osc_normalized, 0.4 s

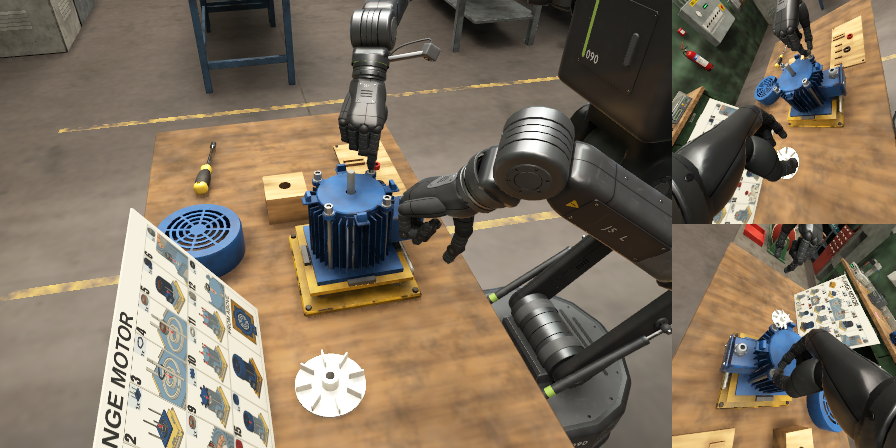R 508 7 212, 0 1 -100, 37 93 1, 2, tips 17 35 124, 16 58 126, 7 45 62, -10 43 56, -22 42 51. L 495 283 243, 0 0 -100, -57 82 0, 22, tips 15 -21 124, 15 -72 125, 6 -44 74, -10 -40 66, -21 -39 59. Base. Camera 720 756 702, -15 -76 -64, -98 20 -1

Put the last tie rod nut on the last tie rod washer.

[0.002, 0.002, -0.017, 0.000, 0.000, 0.000, 0.99, 0.000, 0.000, 0.000, 0.000, 0.000, 0.000, 0.000, 0.000, 0.000, 0.000, 0.000, 0.000, 0.000, 0.000, 0.000, 0.000, 0.000, 0.000, 0.000, 0.000, 0.000, 0.54, 0.000, 0.000, 0.000, 0.000, 0.000, 0.000, 0.000, 0.000, 0.000, 0.000, 0.000, 0.000, 0.000, 0.000, 0.000, 0.000, 0.000, 0.000]
